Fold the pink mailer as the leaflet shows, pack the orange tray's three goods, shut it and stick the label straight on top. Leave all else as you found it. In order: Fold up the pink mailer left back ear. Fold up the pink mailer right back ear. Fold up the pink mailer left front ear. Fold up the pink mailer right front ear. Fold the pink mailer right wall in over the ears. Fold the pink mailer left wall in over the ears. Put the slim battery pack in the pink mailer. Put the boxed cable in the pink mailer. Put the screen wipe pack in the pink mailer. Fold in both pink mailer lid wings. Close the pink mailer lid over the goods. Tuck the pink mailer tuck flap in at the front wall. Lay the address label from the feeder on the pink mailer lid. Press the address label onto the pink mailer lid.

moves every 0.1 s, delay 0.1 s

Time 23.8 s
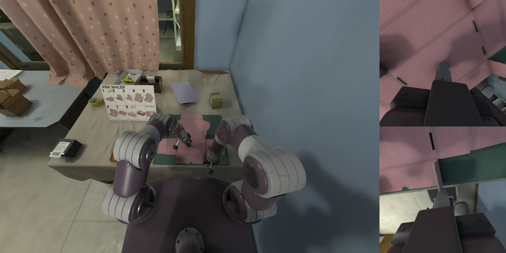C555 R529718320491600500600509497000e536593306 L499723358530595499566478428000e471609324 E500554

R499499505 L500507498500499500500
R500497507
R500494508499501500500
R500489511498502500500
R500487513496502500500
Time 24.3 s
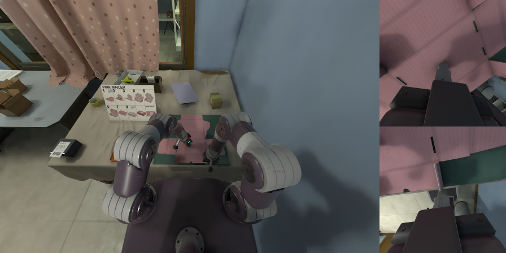C555 R529717323491600499600509496000e536592310 L499723359530595500567478429000e471609325 E500554

R500486517495502500500
R499486519495503500500
R499487522494503500500
R499490524494503500500
R500494525496505499500
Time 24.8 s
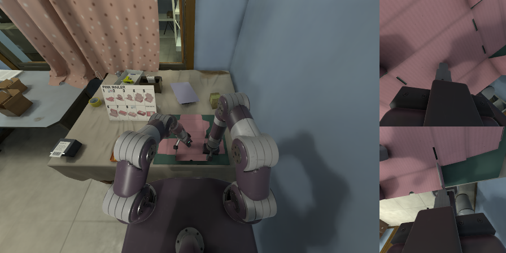C555 R529708331490598485599508489000e536583327 L499723359530595500567478429000e471609325 E500554

R499498526498506499500
R499501526499506499500
R498505526500505499500
R498509522501503500500
R498511517
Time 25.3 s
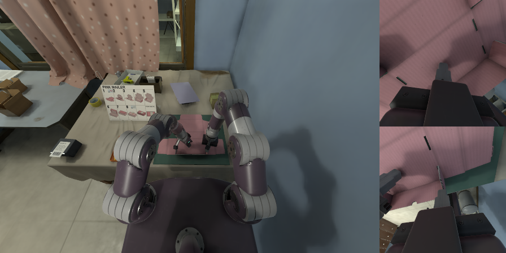C555 R529707342492598483598505481000e536584330 L499723359530595499567478429000e471609325 E500554

R499511509
R500507503
R501493502500499501500
R501481509502498501500
R501482531504497500500
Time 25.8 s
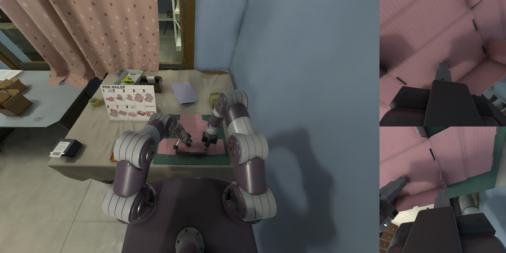C555 R529705348491599486598507482000e537584330 L499723358530595499567478429000e471609324 E500554

R501492548505495500500
R501498556506494500500
R501500557507494501500
R501500556508494501500
R501503554508495500500
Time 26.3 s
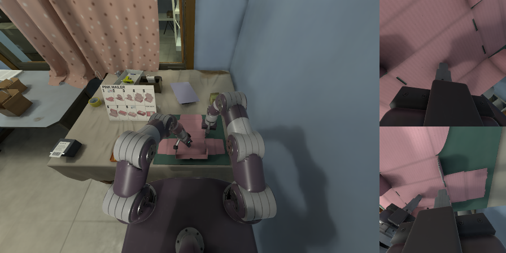C555 R530703377491599495599509493000e539593335 L499723358530595499567478429000e470609324 E500554

R501513549506497500500
R501525541503498500500
R501533522502499500500
R501535505
R501522496
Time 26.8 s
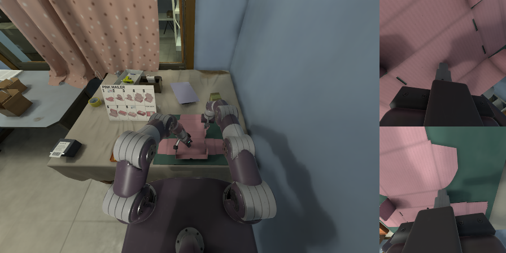C555 R531716393492600500600508497000e540616339 L499723358530595499567478429000e470609324 E500554

R500507493
R499498492
R499496490500499500500
R498492487501498500500
R498489485502498500500
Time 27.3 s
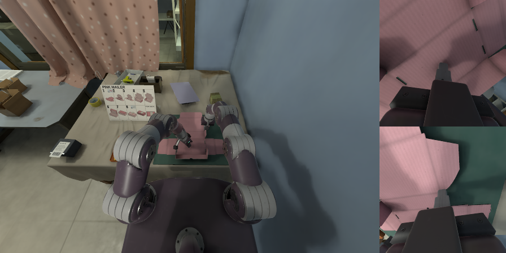C555 R531715391491600504600509498000e539610338 L499723358530595499567478429000e471609323 E500554

R498488482504497501500
R498489480506496502500
R499492478507495503500
R499494476507494503500
R499496475507493502500
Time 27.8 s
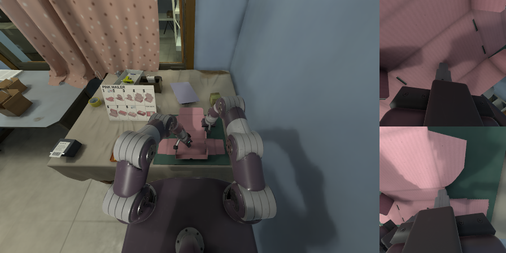C555 R530708384487597519599512508000e540594334 L499723358530595499567478429000e471609324 E500554

R499498475508491501500e502487487
R500500475508490500500
R500502476507490499500
R500505477506494500500
R500507478504499501500
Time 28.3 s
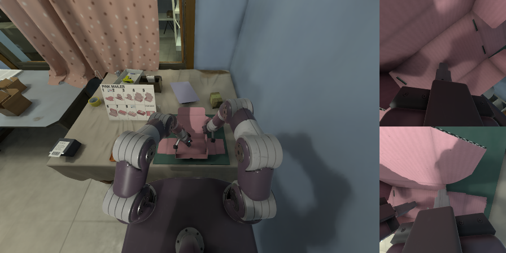C555 R530704375483593534597509524000e542591321 L499722358530595499567478429000e471608324 E500554

R499510481e500508485
R499512486
R499512491
R499511495
hold
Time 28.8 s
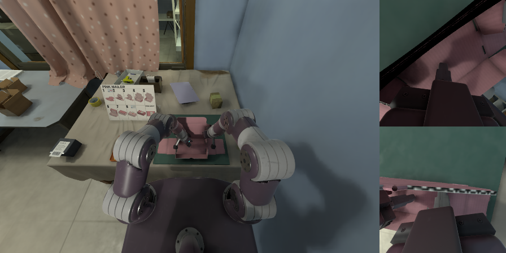C555 R529708369483592535597509524000e542594316 L499722359530595500567478429000e471609325 E500554

hold
hold
L498484496
L495462494500500500540
L491451494501501500540
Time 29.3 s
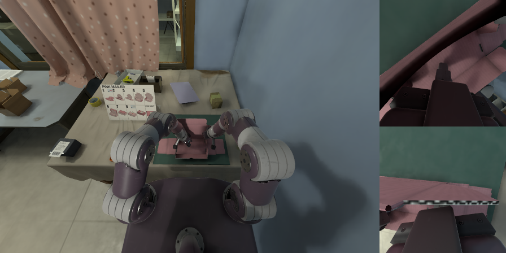C555 R529708368483592534597509524000e541594315 L498717357530595499567478429000e470606323 E500554

L487455491500503500540
L487470492502509501540
L487486493504515503534
L486493493505517503500
L485495491506517503500
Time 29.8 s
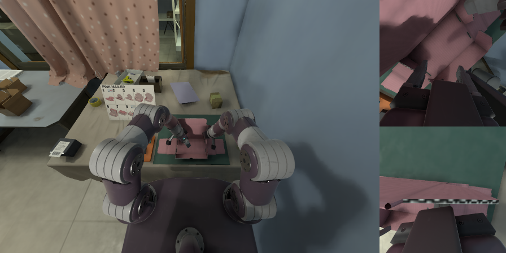C555 R529708368483592534597509524000e541594316 L492701354528596501555484418074e466588317 E500554

L484496491506517503500
L484497491506517503500
L483497491506517503500
L484496491506517504500
L487497493506517504500
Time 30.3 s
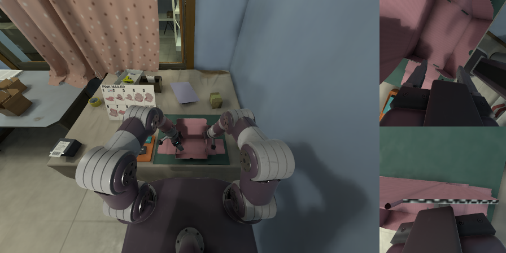C555 R529708368483592534597509524000e541594316 L483698349524597504526497403074e462584311 E500554

L490498494506517503500
L490501494506516503500
L489505493505514503500
L489517491502508502500
L491526492
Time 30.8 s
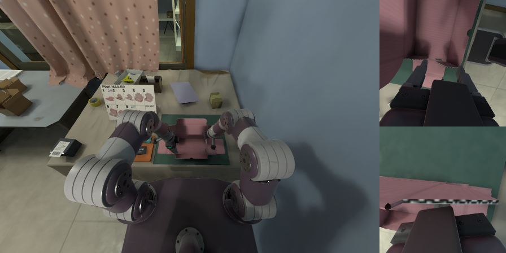C555 R529708368483592534597509524000e542594316 L477699345521597508497509400074e459583306 E500554

L495521500500500500500
L499509509
L500502514
L500499516500499500503
L500500518499499500500
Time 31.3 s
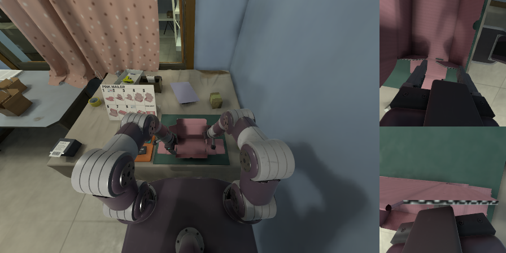C555 R529708368483592534597509524000e541594316 L475706347521598507496508400074e458590309 E500554

L501502518498500500494
L501504518498500500500
L501506518498500500500
L500507515498500501500
L500508511498500501500
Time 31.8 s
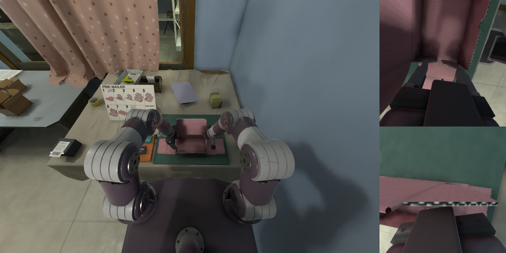C555 R529708368483592534597509524000e541594316 L475707356521598502496503400071e458593316 E500554

L500508507
L500507502
Re500508496 Le501503500
hold
hold
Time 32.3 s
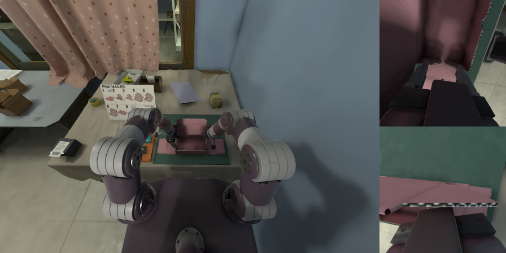C555 R529707368483592534597509524000e541593315 L475707359521598500496501400070e458595320 E500554

hold
R501504501
R510495498499500500500
R522486494498502499500
R527488491494505496500
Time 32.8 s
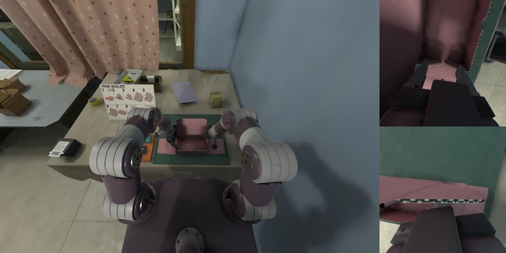C555 R534704366484593533597509523000e544590313 L475708359521598500496501400070e458594318 E500554

R528497490489508494500e507486517
R531506488487509493500
R539509486486510492500
R536510485487510493500 L500505497
R531509485487510494500
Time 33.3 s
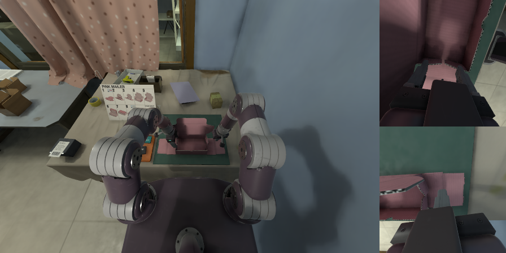C555 R551706360498599513600501506000e550584329 L475708359521598501496502400071e458595318 E500554

R531511486489508494500
R534515489492506494500
R530519493496504497500 L500505496500500500500
R525523497
R516518499
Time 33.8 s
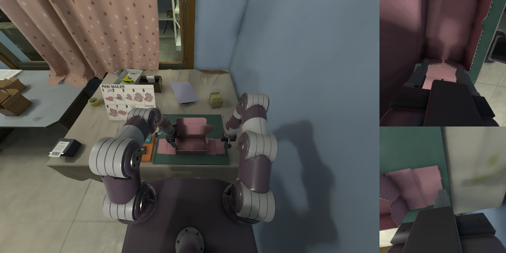C555 R567716355504600500600496497000e560593333 L475708359521598501496502400071e458595318 E500554

R507508499500500499500
hold
R499499499
hold
hold
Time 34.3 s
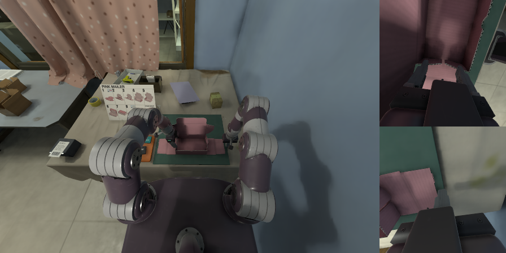C555 R569718355505600500600495497000e561595333 L475708359521598501496502400071e458595318 E500554

R498506502500499500500
R498512504
R498512502500499500500
R498509500
R497504499
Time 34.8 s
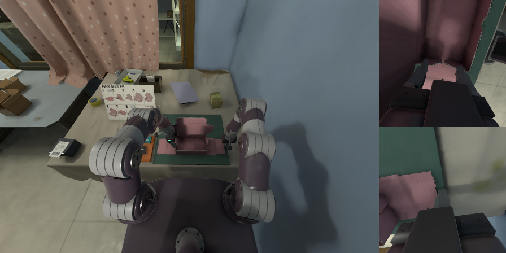C555 R568723356505600500600495498000e560599334 L475708359521598501496502400070e458595318 E500554

R495501499
R493500499
R493499499
R495497499
R495493499
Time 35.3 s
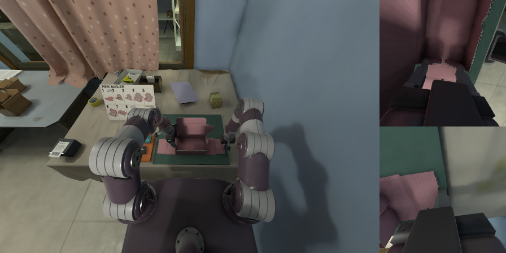C555 R566723357505600500600495498000e558600335 L474708359521598501496502400070e457595318 E500554

R495490499500500500500
R494489499500500501500
R493488499500500504500
R493486499500500507500
R493487498500500512500
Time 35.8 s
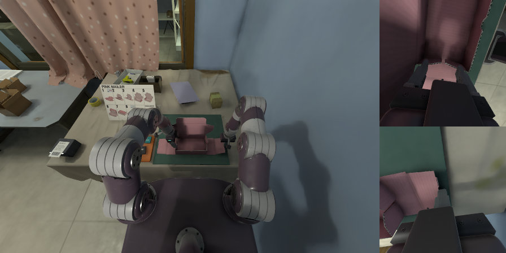C555 R564717357501600500600499498000e559594333 L475708359521598501496502400070e457595318 E500554

R491489498499500516500
R488493499500500519500
R486495499500500520500
R483499499500499520500
R480501498500499520500
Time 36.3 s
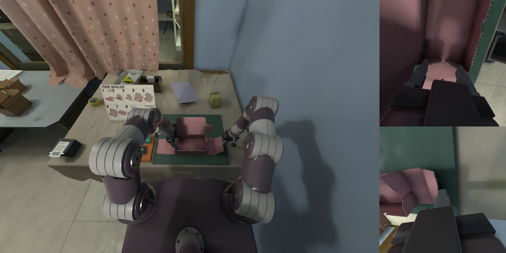C555 R560713358473596501596527498000e566593331 L474708359521598501496502400071e457595319 E500554

R478499498499500519500
R478498498499500517500
R485499500500500514500
R491506499501500511500
R496513499500500507500
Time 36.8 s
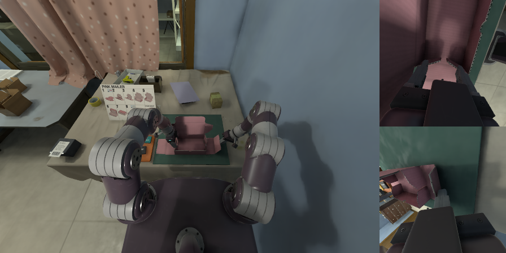C555 R552714357444583501583556499000e574602331 L475708359521598502496503400070e457595318 E500554

R500513499
R495497499500501500500
R488481499
R481474499
R477476500500500500528
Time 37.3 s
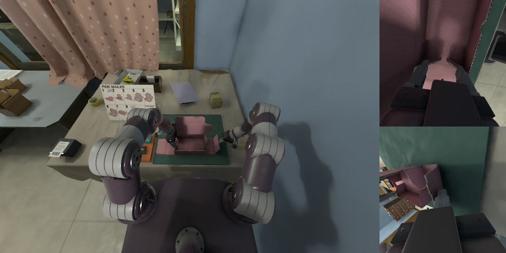C555 R548710357443582502582557498000e572599331 L475708359521598502496503400070e457595318 E500554

R477483500
R479491500500499500535
R479496500500499499500
R478499500500500497500
R475501500500500494500
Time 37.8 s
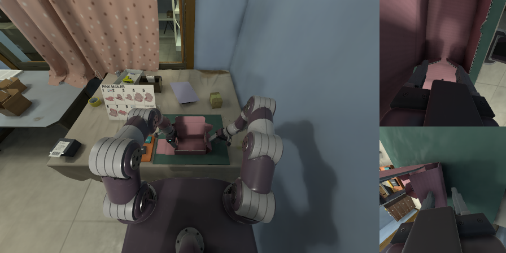C555 R538705358444583501583556499044e565594331 L475708359521598502496503400070e457595318 E500554

R474501501500500493489
R480500501500500491500
R487500501500500490500
R494501501500500493500
hold
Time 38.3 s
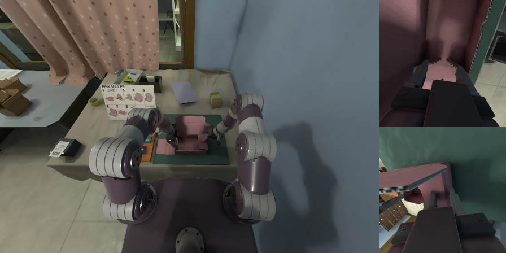C555 R528705358457590501590543499034e551589332 L475708359521598502496503400070e458595319 E500554

R500500500
hold
hold
hold
R497502499500500492496
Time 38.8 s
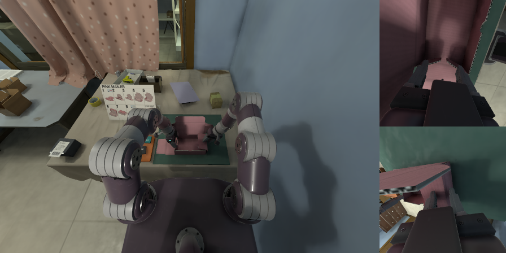C555 R528705358458591501591543498034e551589332 L475708359521598502496503400070e458595318 E500554

R495504498499500484500
R495505497499500481500
R498505497500500481509
R501505498502500482514
R501506500503500483505
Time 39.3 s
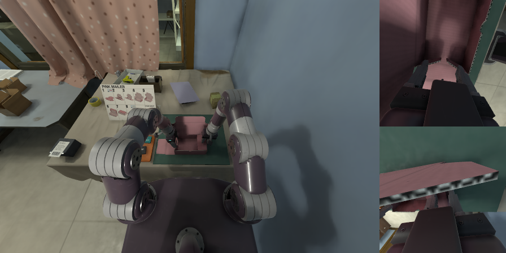C555 R527707358488599501599512498048e537585332 L475708359521598502496503400070e458595318 E500554

R500505502504500485496
R499505502504500488500
R499504503504500490500
R500504503503499490500
R501504504506499490496
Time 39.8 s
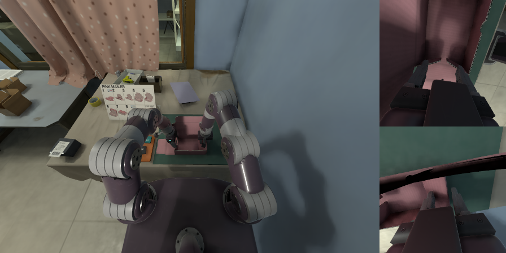C555 R526710359510599507600491499044e527588331 L475708359521598502496503400070e458595318 E500554

R500505505511499491500
R501507506514498492500
R504509507516497494497
R505508507518497496500
R506507507518497497496
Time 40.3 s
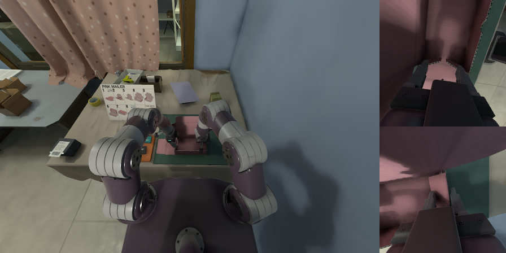C555 R527714362521592533598478499038e523595320 L475708359521598502496503400070e458595318 E500554

R506505506517496497500
R508504507517496497496e505520481 Le501504502
R509505507516496497500
R509504508515496497496
R508503507512497497500
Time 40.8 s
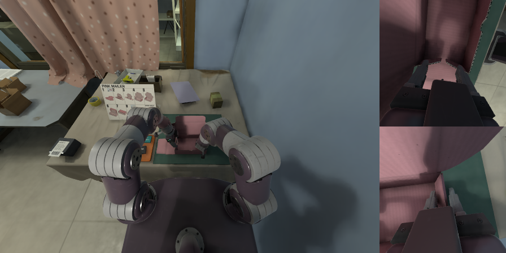C555 R530715365521577560597475499029e526605310 L475707359521598502496503400070e458594319 E500554

R506502504507499497496
hold
R504501501500501499496
R504501501500501499500
hold
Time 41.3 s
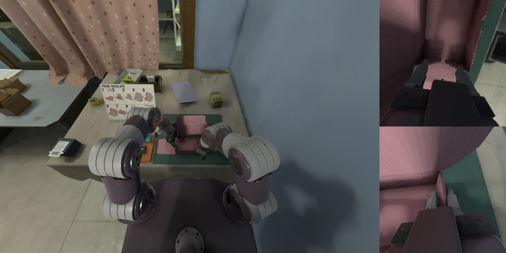C555 R530715366521573565596474499025e526607309 L475707359521598502496503400070e458594319 E500554

R504500501501501498496
hold
R503500501500501499506
hold
R503500501501501498506
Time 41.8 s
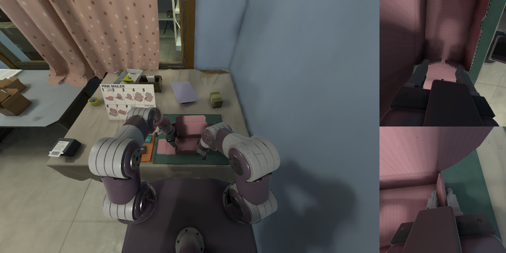C555 R530715366520573565597474499024e526607309 L475707359521598502496503400070e458594319 E500554

hold
hold
hold
hold
R503500501500501499506
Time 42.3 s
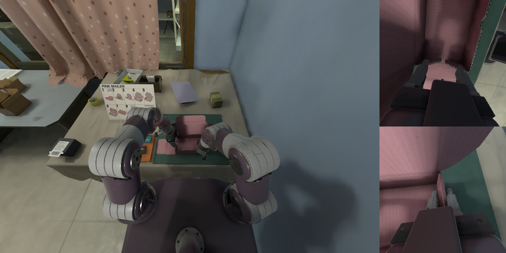C555 R530715366521573565596473499024e526607309 L475707359521598502496503400070e458594319 E500554

R503500501500501499507
R503504501
R503507501
R503512501
R503515500
